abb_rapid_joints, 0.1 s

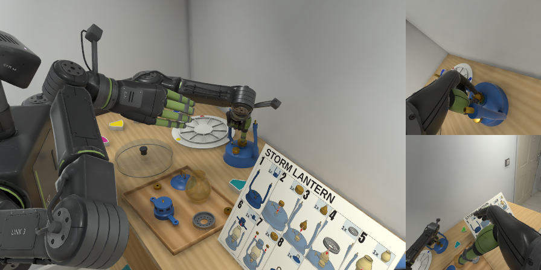R joints 118 34 -61 126 -104 93 -43, 378 -7 452, 34 73 -60, 91 -41 2, 96, tips 15 -12 123, 21 106 124, 4 106 125, -13 107 122, -28 104 102. L joints 88 35 -93 52 55 -96 105, 617 419 87, 0 0 -100, -3 -100 0, 3, tips 14 -35 124, 18 -60 126, 7 -45 69, -9 -41 62, -21 -40 56. Torso joints 358. Base. Camera 414 -817 870, 5 85 -53, 100 -7 -2
T_ROB_R: MoveAbsJ [118.4,34.0,-61.1,126.2,-104.0,93.1,-43.0], vmax, fine, tool0;
T_ROB_R: g_MoveTo 96.0;
T_ROB_R: Set_thumb [14.9,-12.0,123.1];
T_ROB_R: Set_index [21.1,105.6,124.2];
T_ROB_R: Set_middle [3.9,106.2,125.3];
T_ROB_R: Set_ring [-12.6,106.7,121.6];
T_ROB_R: Set_little [-28.2,104.4,102.2];
T_ROB_L: MoveAbsJ [87.9,34.6,-92.7,52.0,55.3,-96.0,104.9], vmax, fine, tool0;
T_ROB_L: g_MoveTo 2.7;
T_ROB_L: Set_thumb [13.6,-34.8,124.3];
T_ROB_L: Set_index [18.2,-60.4,125.8];
T_ROB_L: Set_middle [6.7,-44.6,69.1];
T_ROB_L: Set_ring [-9.3,-41.3,62.0];
T_ROB_L: Set_little [-21.4,-40.3,55.6];
Set_torso [358.0];
Set_base [0.0,0.0,0.0];

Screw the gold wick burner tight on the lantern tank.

T_ROB_L: MoveAbsJ [87.8,34.6,-92.7,52.0,55.3,-95.9,104.9], vmax, fine, tool0;
T_ROB_L: g_MoveTo 0.4;
T_ROB_L: Set_thumb [11.6,-49.8,120.3];
T_ROB_L: Set_index [21.2,-45.4,120.8];
T_ROB_L: Set_middle [6.6,-44.6,68.4];
T_ROB_L: Set_ring [-9.3,-41.3,62.1];
T_ROB_L: Set_little [-21.0,-40.4,54.8];
